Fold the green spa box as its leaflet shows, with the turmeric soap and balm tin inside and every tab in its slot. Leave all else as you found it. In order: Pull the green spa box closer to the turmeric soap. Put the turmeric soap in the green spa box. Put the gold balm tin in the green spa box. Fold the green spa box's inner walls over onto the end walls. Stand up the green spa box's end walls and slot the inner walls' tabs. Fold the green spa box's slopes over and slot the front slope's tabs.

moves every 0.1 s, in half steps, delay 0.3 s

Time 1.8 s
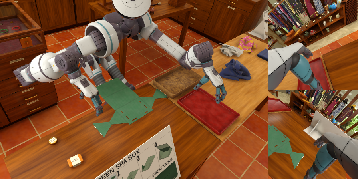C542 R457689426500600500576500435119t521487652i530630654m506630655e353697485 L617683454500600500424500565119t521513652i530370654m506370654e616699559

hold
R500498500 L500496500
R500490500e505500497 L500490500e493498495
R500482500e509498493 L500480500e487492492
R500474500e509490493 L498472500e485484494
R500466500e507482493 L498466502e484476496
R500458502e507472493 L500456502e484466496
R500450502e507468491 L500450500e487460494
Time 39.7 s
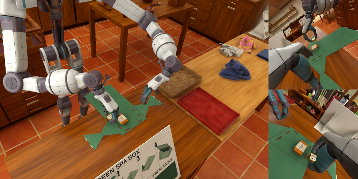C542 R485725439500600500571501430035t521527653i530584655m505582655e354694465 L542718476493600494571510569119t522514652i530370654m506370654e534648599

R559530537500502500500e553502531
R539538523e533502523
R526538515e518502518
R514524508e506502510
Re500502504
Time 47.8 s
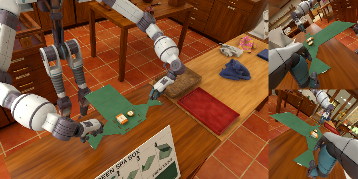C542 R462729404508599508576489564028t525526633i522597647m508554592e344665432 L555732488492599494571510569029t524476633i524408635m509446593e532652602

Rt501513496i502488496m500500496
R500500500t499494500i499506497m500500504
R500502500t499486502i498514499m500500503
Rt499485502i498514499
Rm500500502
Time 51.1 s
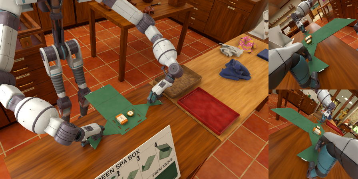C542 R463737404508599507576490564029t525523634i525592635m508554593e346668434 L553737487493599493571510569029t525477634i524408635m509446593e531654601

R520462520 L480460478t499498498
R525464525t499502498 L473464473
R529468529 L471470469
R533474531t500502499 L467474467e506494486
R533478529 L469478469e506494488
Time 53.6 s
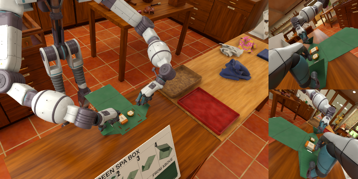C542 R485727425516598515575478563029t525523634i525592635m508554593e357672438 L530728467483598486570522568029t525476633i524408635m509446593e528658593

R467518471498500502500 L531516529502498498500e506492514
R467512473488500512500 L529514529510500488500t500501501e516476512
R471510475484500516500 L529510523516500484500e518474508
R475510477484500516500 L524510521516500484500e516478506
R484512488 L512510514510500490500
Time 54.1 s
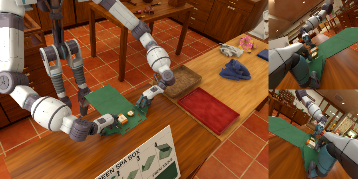C542 R482735423526594523572465560028t524524633i525592635m508554593e356677443 L533735469474594477567535566028t524475633i524408635m509446593e524664593

R496500494496500504500 L506502506504500496500
hold
hold
hold
hold
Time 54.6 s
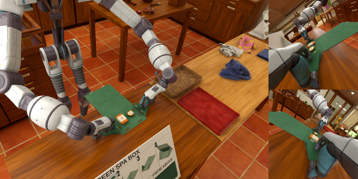C542 R477737418516598514575479563028t524524633i525592635m508554593e353674439 L538737473484598486570521568029t524476634i524408635m509446593e527659595

L500500498
hold
L498500500
hold
L500500500
hold
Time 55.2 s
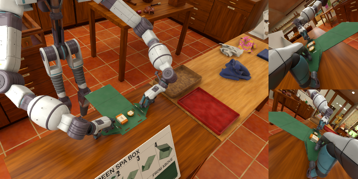C542 R477737418516598514575479563028t524524633i525592635m508554593e353674439 L538737473484598486570521568028t524476634i524408635m509446593e527659594

R500502500 L500502500
R500506498498500502500 L500506500502500498500
R500508500 L500508500
R504508502 L498506496502500498500
R504506506 L496506496
R506504506 L494504494i500500501
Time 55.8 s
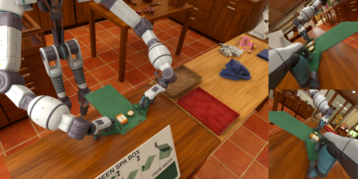C542 R477738418515598513575480563028t524524633i525592635m508554593e354674439 L538738473485598487570520569028t524476634i524408635m509446593e527659594

R506504506 L492504494
R506504506 L492504492
R506504504 L494504494
R506504504500500500500 L494504494
Rt499501501 Lt500499499
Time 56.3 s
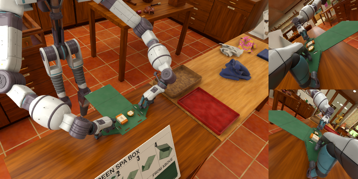C542 R478739419515598513575481563028t524524633i525592635m508554593e355674440 L537738472486598487570519569029t524476633i524408636m509446593e527660593

R504504504i499500501
Li500500499
R504504504t499502500
hold
Lt500498500
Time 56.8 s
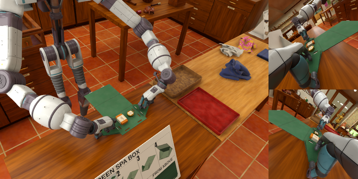C542 R478738419514598512575481563029t524523634i524592635m508554593e355674440 L537739472486598488570518569030t524477633i524408636m509446593e527660593

Rt499502499i500500499
R506502504t499502500i500499500m500500499 L494500494
R508498506t500504499i501497499m500500497 L492498492t500497499
R508494506t500505499i500496499m500499496 L492494492
R508494506500498500500t500504499i500498500m500500496 L494494492
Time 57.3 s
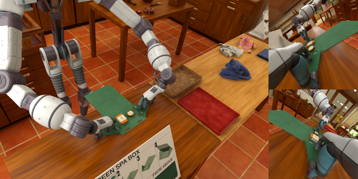C542 R478738419514598512575481563029t524523634i524592635m508554593e355674440 L537738472486598488570518569029t524477634i525408635m509446593e527660593

R506490506i500501501m500500496 L494492492500502500500
R506488506500500502500t500503499m501500496 L494490494t499496497
R506488508498500502500i500502500m500500497 L492486494502500498500
R506484508498500502500t499502498m500500499 L492484494t499496497
R506484508i499502500m500500502 L492484494502500498500t500496497
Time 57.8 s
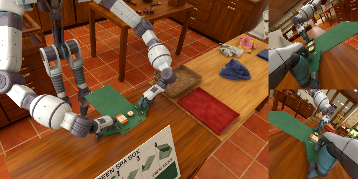C542 R479737419513598512575482563029t525522635i525589635m508554587e355673439 L537737472487598488571518569030t525477634i525408635m509446593e528659594

Rm500500503
R504500506500498500500t500502499m500500503
Rm500500502
Rt500503499m500500502 Lt500497499
Rt500505499i500497500m500501500
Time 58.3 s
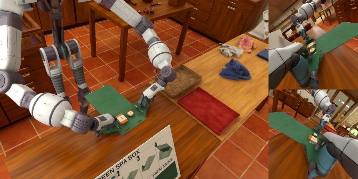C542 R479734419512599511576484563030t524522635i524592636m509554588e354672438 L537734472489599490570515569028t524475632i525408635m509446593e529657594

R506496506t500507498i501495499m500500496 L492496494
R508488508 L490488492t499498499
R510480512500500500500t500506498i500499500m500500496 L488480488
R514476514498500502500t500504498i500502500m500500496 L486476486502500498500t499498499
R518474516i499503501m500501497 L482474484
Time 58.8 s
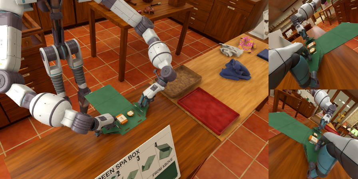C542 R479733419511599511575484564028t524522635i525589635m509554587e355672438 L536733472489599490570515569028t524475633i525408635m509446593e529657594

R522470519t500503499m500500499 L478472481
R527470525t499502499i499502501m500500502 L475474477t500498500
R529474527i500502500m500500504 L471474475t500499500
R531480529t499501500m500500504 L471480473
R531484529m500500504 L471484473e504496484
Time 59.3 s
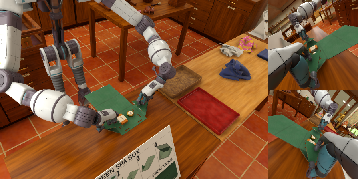C542 R482725422510599509576486564028t525523634i525590636m509555583e355670437 L533725469490599491571514570027t524475632i525408635m509446593e530655594

R531488531t500502500i500498500 L471488471t500500501
R533494529t500504499i500497498m500500499 L469490469t501501502
R522488519t501499500i500500499m500500505 L478484479
R502474504i500502500 L496470496
R498504496500500500500t501497501 L504504502500500500500t501501501
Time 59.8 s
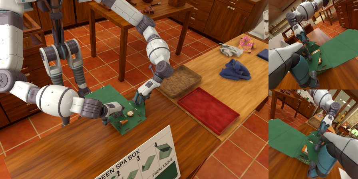C542 R489719429510599509576486564026t524525633i525591636m509554588e359670436 L526719463490599491571514570026t524474632i525408635m509446593e531653591

L502516500t500501500
R500518504
Rt500501500
hold
hold
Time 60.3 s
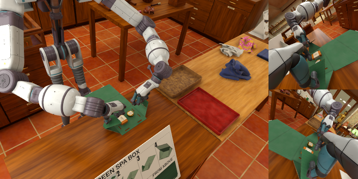C542 R490719430510599509576487564029t525524633i525592635m509554593e361670437 L524719461490599491571513569028t524475634i525408635m509446593e531654590

hold
hold
hold
R478468481502500498500 L522466521498500504500
R453436459506500494500 L545432543494500506500
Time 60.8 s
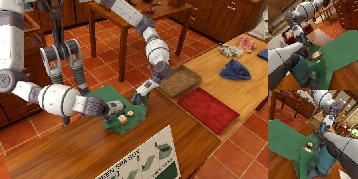C542 R490718430510599509576486564028t525525633i525592635m509554593e361670437 L525718461490599491571514569028t524476634i525408635m509446593e531654590

R437442441508500490500 L561438557490500508500
R427484440510500492500 L562482567492500510500e505484552
R418518430510500494500 L574520576494500510500e501494550
R420526428508500494500 L578526576494500508500e497498544
R447522453506500496500 L549526551e497502526
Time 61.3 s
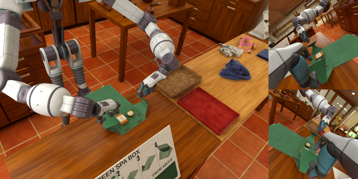C542 R480708421515598513575480563028t525525633i525592635m509554593e353667434 L534708470486598486570520569028t524476634i525408635m509446593e533650597

R480510484 L516510520e498500508
L500502502500500500500e500498500
hold
hold
hold
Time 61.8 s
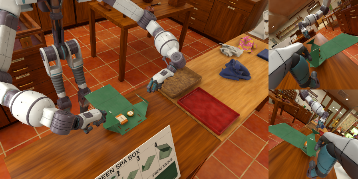C542 R467712410520596518574474562028t525525633i525592635m509554593e342667434 L547712482481597483569526568028t524476634i525408635m509446593e533649606

hold
L500498500
R500500500
hold
hold
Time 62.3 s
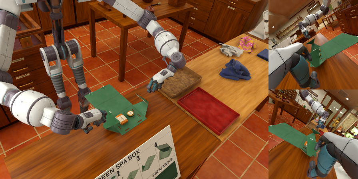C542 R467712410519597517574474562028t525525633i525592635m509554593e343667434 L547712482481597483569526568028t524476634i525408635m509446593e533649606

hold
Lt500501501i500499503m500500501
Lt501506509i500491512m499499514
Lt501519518i501477519m498486539
Lt500530517i503470515m497450556
Lt500530510i505476507m498434547
Lt498520502i505489501m499445522
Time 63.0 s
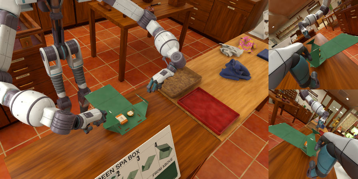C542 R467712410519597517574474562028t525525633i525592635m509554593e343667434 L547712482481597483569526568031t524477636i524405639m508446596e533649606

Lt497509499i503494499m500471503
Lm500485499
hold
Lm500494500
Rt500499501i500501502
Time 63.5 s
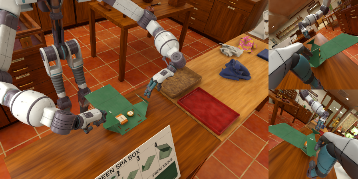C542 R467712410519597517574474562028t525525633i525592635m509554593e343667434 L547712482481597483569526568117t523513652i530373654m506379655e533649606

Rt500494510i499509512m499501514
Rt499481519i501523519m498515539
Rt501471518i503530516m497550557
Rt498469509i505524507m498566547
Rt498481501i505511500m499554522
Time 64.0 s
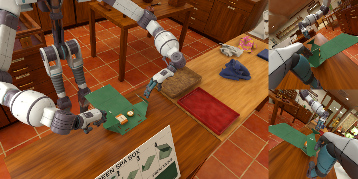C542 R467712410519597517574474562034t525521639i524598643m508554601e343667434 L547712482481597483569526568119t522513652i530370654m505370655e533649606

Rt497492499i503506499m500529503
Rt498496499m500515499
hold
Rm500506500
hold
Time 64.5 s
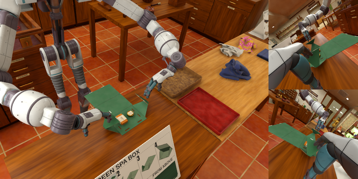C542 R467712410519597517574474562117t522488652i530629654m506623655e343667434 L547712482481597483569526568119t522513652i530370654m505370655e533649606

R506508510t500503501i500496501m500496500 L490510494t500497501i500506501m500503500
R517524528t500507502i500493501m500492500 L474526485500502500500t500494501i500510501m500507500
R525534535t500510501i500490500m500489500 L466536479t500491501i500512501m500510500
R525530527t500511501i500494499m500489500 L474530479t500489501i500511500m500511500
R518520518t500510500m500489500 L482522480t499489500i500510500m500511500
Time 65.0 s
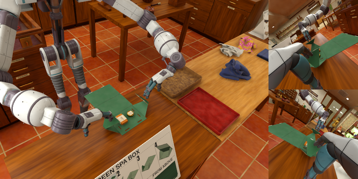C542 R468713411519597517574474562118t521487652i530625655m505628655e343667434 L545713481481597483569526568119t522512652i530374654m505371655e533649606

R514520514t500510500i500496499m500489500 L486520486t499489500i500510500m500511500
R512520514t500510500i500493500m500489500 L488520490t500490500i500511500m500511500
R510518510t500510500i500491500m500489500 L490516490t500490500i500511500m500511500
R508516508t500510500i500490500m500489500 L490518492t500490500i500511500m500511500
R506516508t500509500i500490500m500489500 L492518494t500490500i500511500m500511500
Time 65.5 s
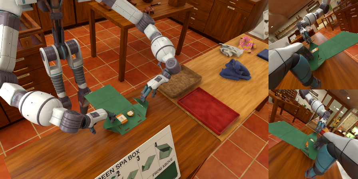C542 R473721417519597518574474562088t522504654i529614655m506611655e347671437 L539721477481597483569526567085t521496653i530392655m506388654e531654602

R506516508t500509500i500489500m500489500 L494518494t500491500i500511500m500512500
R506512504t500509500i500489500m500488500 L496514496t500491500i500511500m500512500
R504510502t500509500i500489500m500488500 L498510496t500491500i500512500m500511500
R504508502t500509500i500489500m500488500 L498508496t500490500i500506500m500511500
R504508504t500510500i500489500m500495500 L496506494t500490500i500506500m500505500
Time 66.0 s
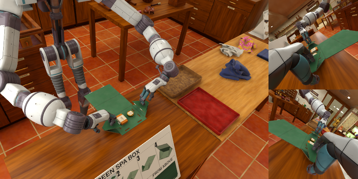C542 R475725420519597518574474562057t522518654i529598655m506594655e349673439 L537725475481597483569526567054t521481654i530409655m506406655e529657600

R504504504t500511500i500494500m500496500 L494504494t500490500m500505500
R506498504t500500499 L494498494t501495498i500507498m500502499
R508494508t500505498i500497499m500497499 L492496492t502484495i500513496m500506498
R512494512 L490496488t503473492i500518494m501508497
R516494514t500508499i500496499m500497499 L486496484
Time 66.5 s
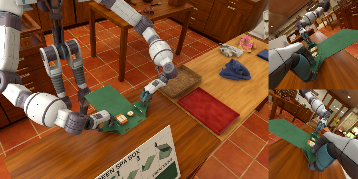C542 R476726420519597517574474562033t521528654i529583655m506582655e350674439 L536727474481597483569526567032t521471654i530419655m506418655e528658599

R522492517494500504500e514492492 L480492478506500496500t500488496i500508497e508490488
R533492527486500514500 L469494471514500486500t500492498i500508498m500504500e515480474
R541498531482500518500t501506499i500498500m500498500 L465502465518502482500t499497500i500504500m500502501
R541504529486500514500t500505499i500497500m500498500 L467508463514500484500t499500501i500502501m499501501
R533512527488500512500t500505499i500497499m500497500 L469516469512500486500t499501501i500499502m499498501
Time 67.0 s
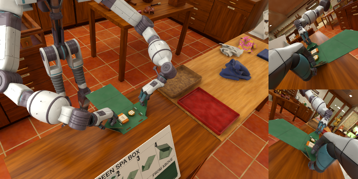C542 R480724424516598514575478563026t521532653i529579654m506578654e352673439 L532725470483598486570522568005t523455650i530432651m507426652e529657597

R525514523488500512500t500506499i500496499m500497500 L471522477512500488500t500501500i500496502
R520508518490500510500t501507499i500496499m500497500 L480516482510500488500t501501500i500496501m500497501
R514508514494500506500t501508498m500497499 L486510488508500492500t501502501i500497501
R510506510496500504500t501510498i500497499m500497499 L492502490504500496500t500502501
R508506508t501507499i500499500m500498500 L496500492t500502501i500498501m500499501
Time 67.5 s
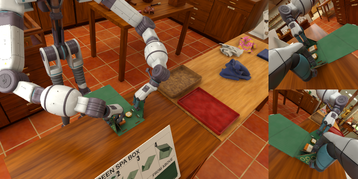C542 R488727430502600502577497564019t521535652i529575653m506575654e362670437 L525727463497600498572504570012t521461652i530431653m506426653e530655588

Rt500505500i500501501m500500501
Rt500503500i500503501 L498502498
Rt500503500 Lt500499499i500499500m500499500
Rt500502499m500501500
Rt500502500i501501501
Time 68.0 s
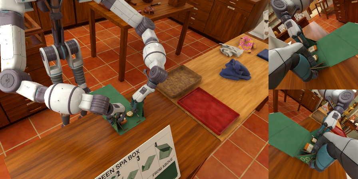C542 R490727431499600499577501564019t521534653i529574653m506574654e365670437 L523728461500600500572500570021t521467654i530427654m506424654e530654585

Rt500502500i501501501
R498502500t501509498i500497499m500498499 L504498502t501492499i500504499m500502499
R494502494t502519495i499490496m501494498 L508498508t502481496i499510497m500506498
R492502494t502522494i499488496m501493497 L506500508t503471491i499517493m501509496
Rt502521494i500489497m501492497 L502500504t503472490i499516493m501508497
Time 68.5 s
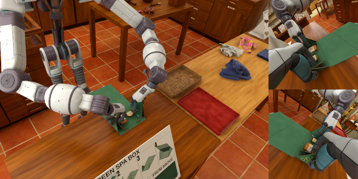C542 R490727432499600499577501564023t521532653i530577655m505575654e365670437 L523728461500600500572500570023t521468653i530427654m506423654e530655585

R500500500t502520494m500492497 Lt503473490i500517493m500507497
Rt502521494i500490497 Lm500507498
Rt502522493i500490497
Rt502522493i500490496m500494498
Rt502524492i500489496m500493498
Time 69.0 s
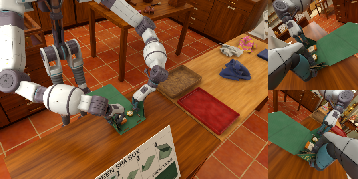C542 R489728430500600500577501564009t522540652i530570652m506570653e364670437 L524728463500600500572500570010t522460652i530432653m506428652e531654587

Rt502525492i499488496m501492498
Rt503526491i499487495m501492497
R504500504t501513496i500494498m500496498 L496502496t501486496i499508497m500503499
R508500508t500500499i501500500m499500500 L492502492t500501500i500501500m500501500
R510500510t500499500i501501500m499501500 L490500490i500499500m500499500
Ri500502500m500502500 Lm500498500
Ri500503500m500503500 Lt500497499i500497500m500497500
Rt500504499 Lm500497500
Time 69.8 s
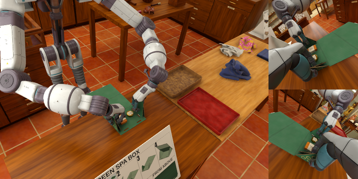C542 R490727431499600500577501564012t521536653i530568653m506569653e364670437 L524729462500600500572500570013t521465653i530433653m506430653e530655586

Ri500502500m500502500 Li500498500
hold
Rt501506498 Lt501494498i500499500
L498500498t501493498
Rt501507498
R500500500t500502500i500502502m500501501 L500500500t500498501i500497502m500500502
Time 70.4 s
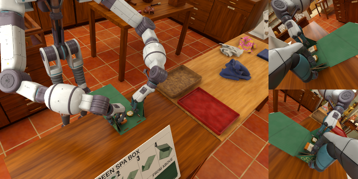C542 R490727432499600500577501564019t521533653i530572653m505573653e365670437 L523728462500600500572500570020t521468653i530429653m506425653e530655586

R496500498t500505500i500503501 L504500502t500496500i500497501m500498501
R496500496t501514498i499497499m501498500 L504500504t501486498i499503499m500501500
Rt502524493i499489495m501494497 Lt502475493i499512495m500505497
Rt503529490i499484494m501491496 Lt503470489i499517493m500508496
Rt503523492i500488496m500493497 Lt503475490
Rt503525491i500486495m500491497 Lt503474491i500517494m500508498
Rt503524491
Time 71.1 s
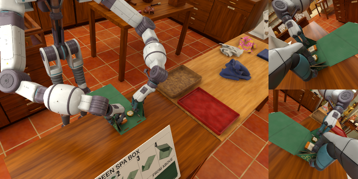C542 R489728431499600500577501564011t522540652i530571653m506572654e364670437 L524729462500600500572500570013t522460652i529429653m506426653e530655586

Rt503523492i500488495m500493497 Lt503474491
Rt502520493i500490496m500494497 Lt503476491i500515494m501507497
Rt502517495i499492498m500495498 Lt502480493i499512495m501505497
Rt501509498i499496499m500497499 Lt501489497i500506498m500503499
Rt500501500i500499500m501500500 Lt499500500i499500500m499500500
Rt500500499i501500500m500501500 Lm499499500
Ri501501500 L500500500t500500499i500499500m500499500
Rt500500499i500501499m500501499 Lt500500499m500498500
Ri500502500m500502500 Li501498500
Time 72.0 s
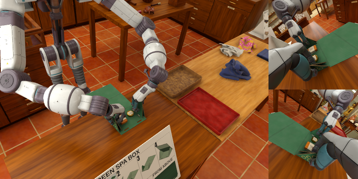C542 R489727431500600500577500564011t521539653i529570653m506571654e364670437 L524728462500600500572500570012t522461653i530430654m506427654e530655586

Rt500496500i500506500m500506500 Lt500504500i500494500m500495500
Rt500491501i500511501m500512501 Lt500509501i500486501m500491501
Rt500487501i500514501m500514501 Lt500512501i500485501m500488501
Ri500513501m500513501 Lt500510501i500487501m500488501
Rt500495500 Lt500505500
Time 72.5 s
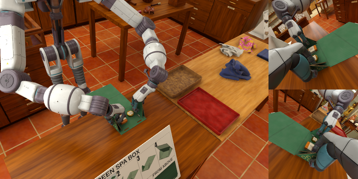C542 R489728431500600500577500564016t521537652i530573653m506574654e364670437 L524728462500600500572500570017t521463652i530427654m505424654e530655586

Lt500501500
Ri500502500
hold
hold
Rt500500501
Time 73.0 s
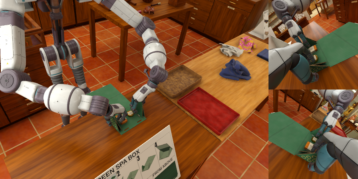C542 R489728431500600500577501564044t521525653i530590654m506591655e364670437 L524728462500600500572500570045t521475653i530410655m505409655e530654586

R500484500 L516500484504502504500
R498458500 L543502453512502514500
R498440498 L556502431518502522500e485486362
R498444498500502500500 L544506427519504524500e477480350
R496450500502504500500 L530506431518504520500
R488454514502514500500 L499510438514502516500
R475456533500530500500 L459512439510500514500
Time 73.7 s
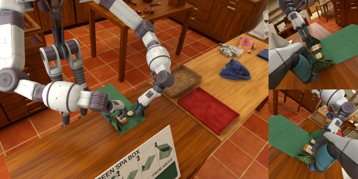C542 R489719431500600499577501564045t521525654i530591654m506591655e363668435 L531729455491599508573502569045t521475653i530410655m505409655e528654570

R461466547500544500500 L437520455506498510500
R453478553500552500500 L444520483
R453486553500556498500 L468514505
R455490555500558498500 L488506508
R467492543500544500500
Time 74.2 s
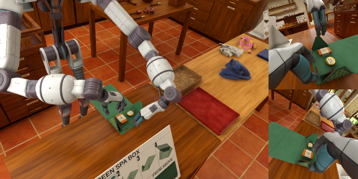C542 R484708437499600500588501547045t521525654i530591654m506591655e353668434 L526732439474595519573506568045t521475653i530410655m505409655e517652540

R482498518500522500500
hold
Lm501499500
hold
hold
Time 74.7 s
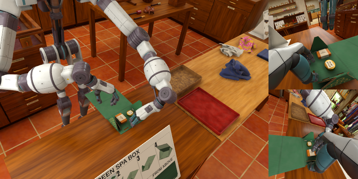C542 R475705448500600499600500507045t521525654i530591654m506591655e338674441 L522733440475595518572506569045t521475653i530410655m505410654e517654543

hold
R500502502
Lm500499501
hold
hold
